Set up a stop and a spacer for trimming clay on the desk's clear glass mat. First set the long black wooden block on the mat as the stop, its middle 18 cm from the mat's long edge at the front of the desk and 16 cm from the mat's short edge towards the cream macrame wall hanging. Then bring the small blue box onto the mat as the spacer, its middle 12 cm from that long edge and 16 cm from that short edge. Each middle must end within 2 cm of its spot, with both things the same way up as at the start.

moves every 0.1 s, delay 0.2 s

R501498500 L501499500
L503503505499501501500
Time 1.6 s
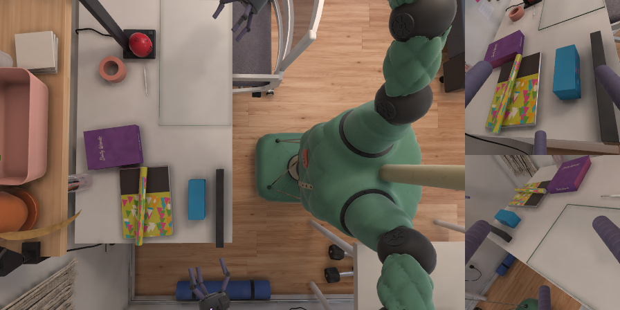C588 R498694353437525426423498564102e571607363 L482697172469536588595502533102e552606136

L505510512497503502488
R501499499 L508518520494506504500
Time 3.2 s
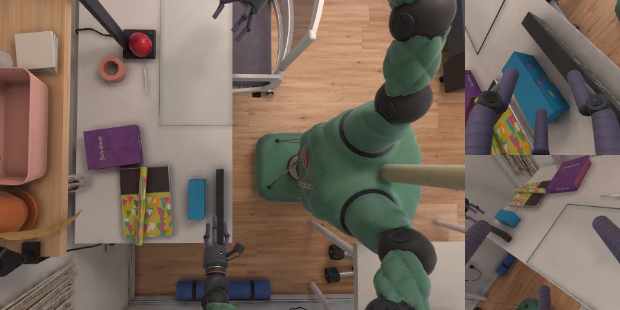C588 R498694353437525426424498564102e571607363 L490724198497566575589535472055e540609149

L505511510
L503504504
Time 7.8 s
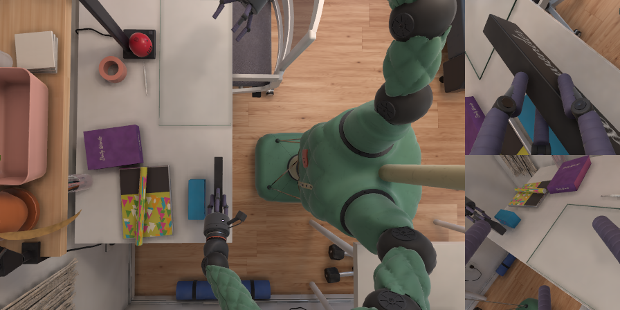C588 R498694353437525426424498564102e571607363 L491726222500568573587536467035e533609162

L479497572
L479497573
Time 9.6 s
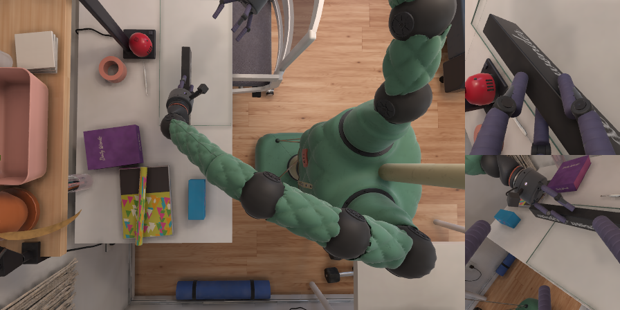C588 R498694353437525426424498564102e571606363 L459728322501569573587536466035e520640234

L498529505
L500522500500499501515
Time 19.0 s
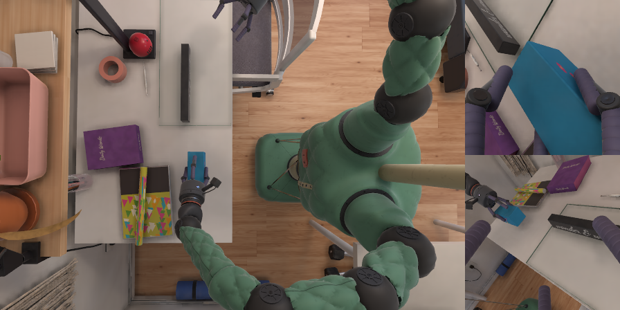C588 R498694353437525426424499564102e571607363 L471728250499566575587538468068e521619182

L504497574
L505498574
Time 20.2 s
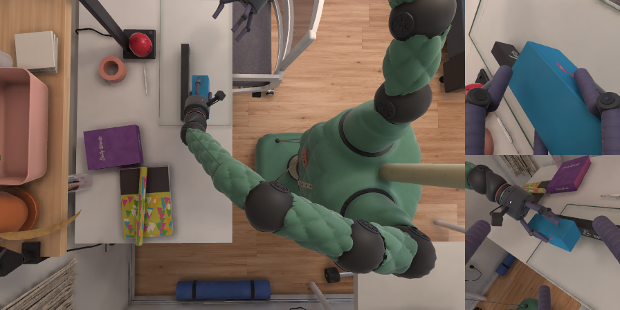C588 R498694353437525426424498564102e571606363 L473729322500566575587537468068e523631233

L501525518
L500522506
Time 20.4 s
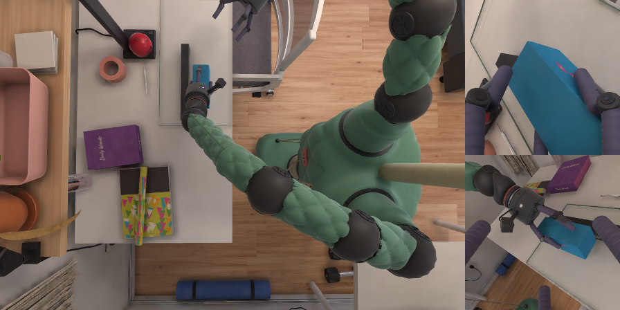C588 R498694353437525426424498564102e571606363 L474731329500566575587537468068e523634237

L500517500501499501514
L501511499500499501510
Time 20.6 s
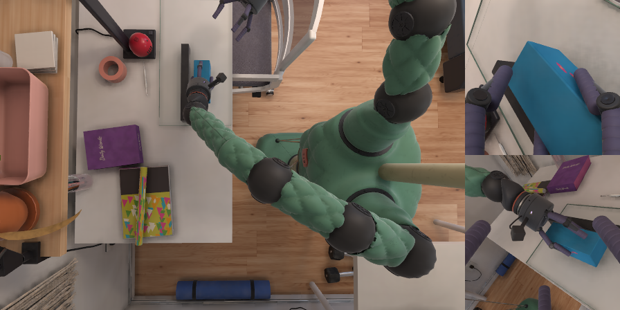C588 R498694354437525426424499564102e571606363 L474736333500566575587537468068e524640240

hold
hold
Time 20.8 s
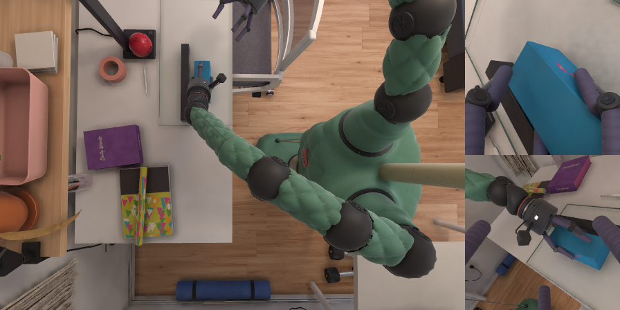C588 R498694353437525426424498564102e571606363 L474739334499566575587538468068e524643241

L502499499500500500500
hold
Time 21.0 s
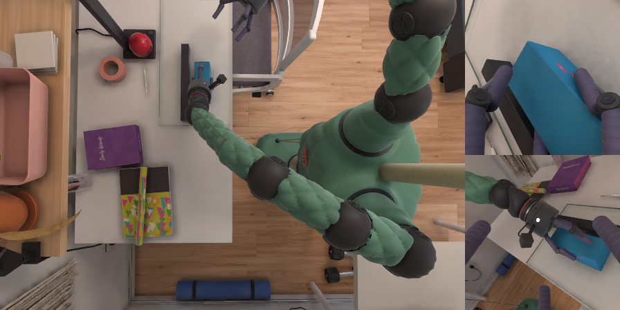C588 R498694353437525426424498564102e571606363 L474740334498566575587538469068e524644241

hold
hold
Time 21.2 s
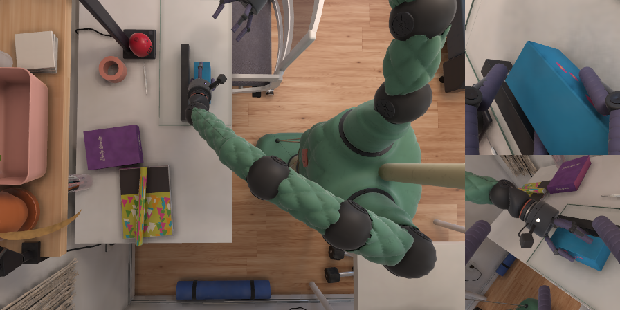C588 R498694353437525426424498564102e571606363 L474741334498566575587538469078e524644241

hold
L501498498
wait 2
L501489497
L502478496
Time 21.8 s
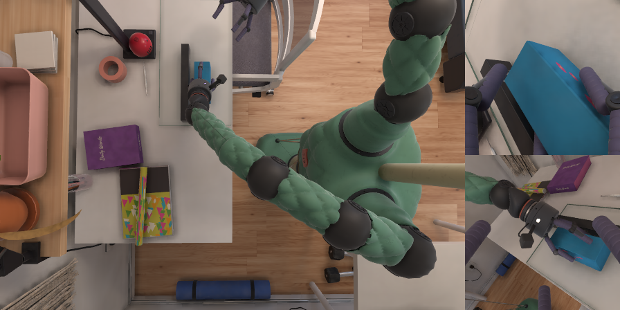C588 R498694353437525426423498564102e571606363 L474741334498566575587538468078e524645241

L502462493
L505452489500500500511
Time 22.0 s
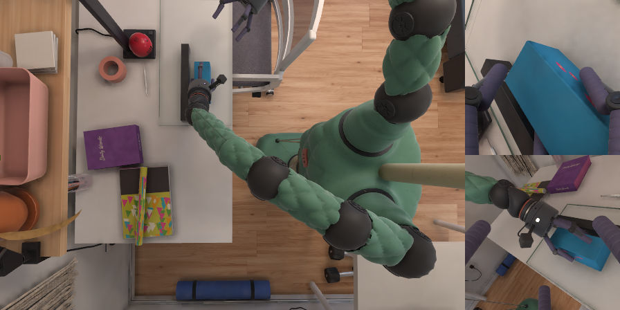C588 R498694353437525426423499564102e571606363 L474739333498566575587538469078e524643240

L512447481
L520448472500500500523e504439477
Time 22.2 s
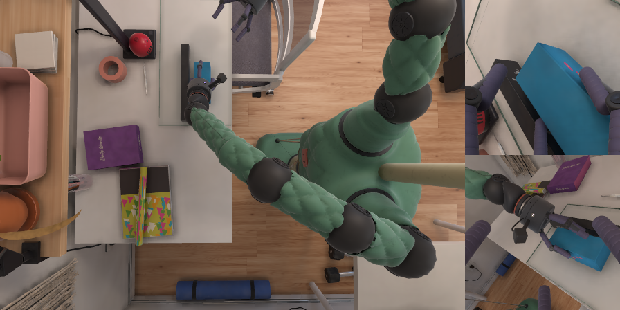C588 R498694353437525426423499564102e571606363 L474734332498566575587538469078e524640240

L528453465
L531460462
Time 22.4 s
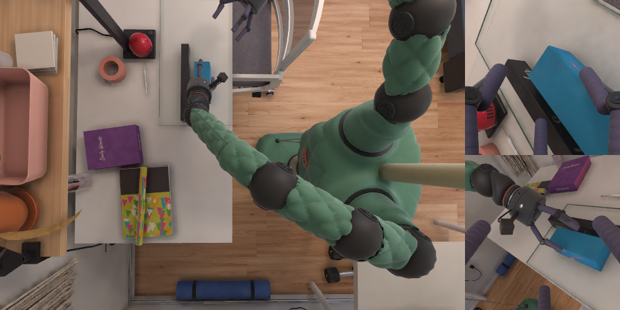C588 R498694353437525426423499564102e571606363 L475726330498566576587538469080e524632237

R501498499 L528469465
L523477472
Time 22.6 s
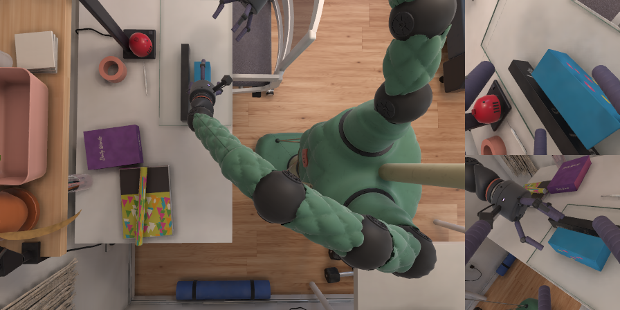C588 R498694353437525426423498564102e571606363 L480717323498565576587539469101e526617231

L516485482
hold
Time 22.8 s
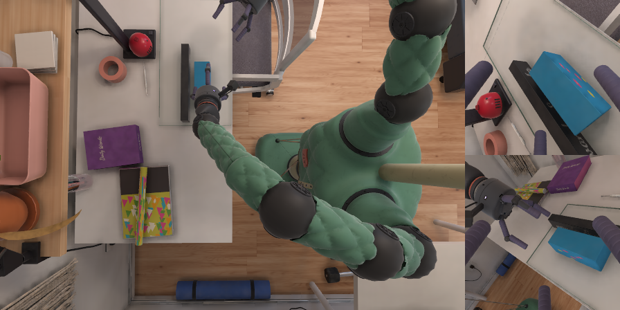C588 R498694353437525426423498564102e571606363 L484713318498565576587539469101e528611227

hold
hold
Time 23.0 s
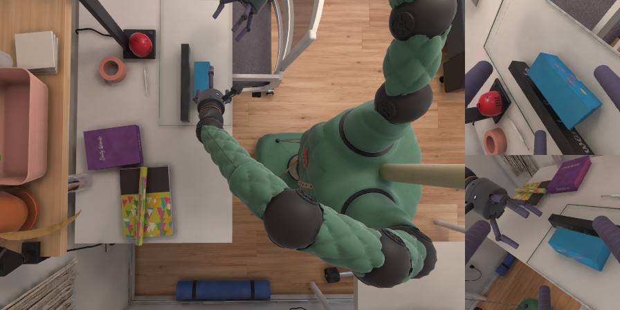C588 R498694353437525426423498564102e571606363 L486712316498566575587539469101e529609225

hold
hold
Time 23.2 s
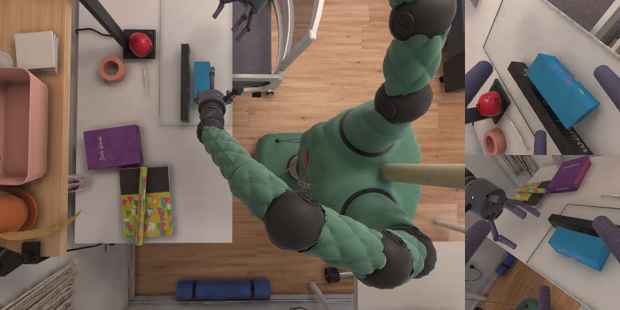C588 R498694353437525426423499564102e571606363 L486712316498566575587538469101e529609225

hold
hold
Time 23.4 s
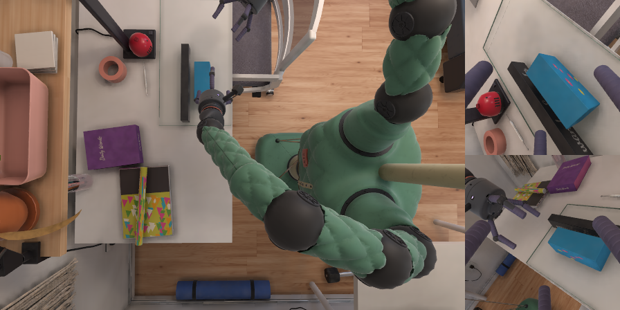C588 R498694353437525426423498564102e571606363 L486712316498566575587538469101e529608225

hold
hold
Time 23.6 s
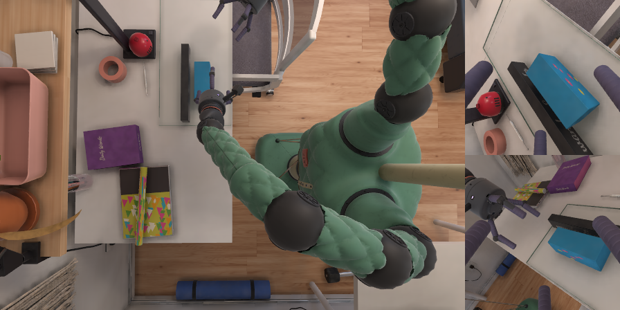C588 R498694353437525426423498564102e571606363 L486712316498566575587538469101e529608225

hold
hold
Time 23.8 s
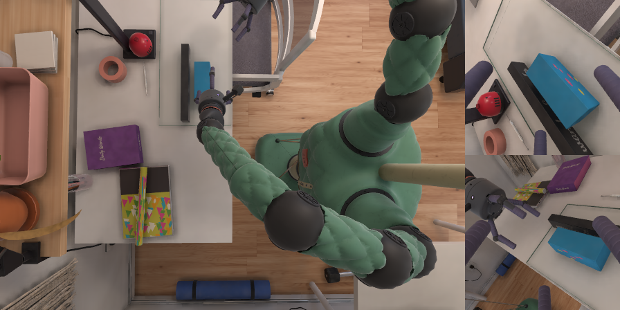C588 R498694353437525426423498564102e571606363 L486712316498566575587538469101e529608225

done
